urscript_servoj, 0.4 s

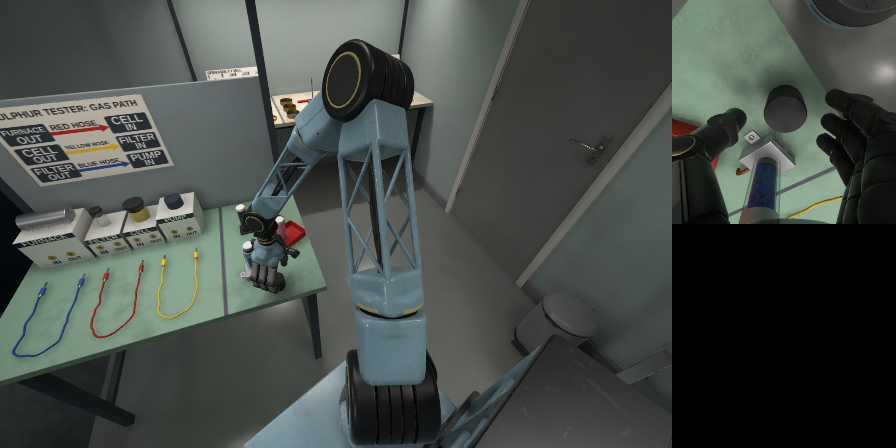R joints 37 39 39 123 -45 34 -86, 593 -39 871, 0 0 -100, -53 85 0, 88, tips 0 -57 176, 30 54 178, 0 55 178, -30 54 178. Torso joints 505. Camera 5 152 1661, 57 -45 -69, -62 -79 0
servoj([0.6404, 0.6741, 0.6866, 2.1486, -0.7892, 0.5881, -1.4994])
rq_move(107)
set_thumb([0.000, -0.057, 0.176])
set_index([0.030, 0.054, 0.178])
set_middle([0.000, 0.055, 0.178])
set_ring([-0.030, 0.054, 0.178])
set_torso([0.505])

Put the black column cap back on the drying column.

servoj([0.5936, 0.7310, 0.6333, 2.1408, -0.8618, 0.5445, -1.4353])
rq_move(160)
set_thumb([0.000, -0.039, 0.176])
set_index([0.030, 0.038, 0.178])
set_middle([0.000, 0.038, 0.178])
set_ring([-0.030, 0.038, 0.178])
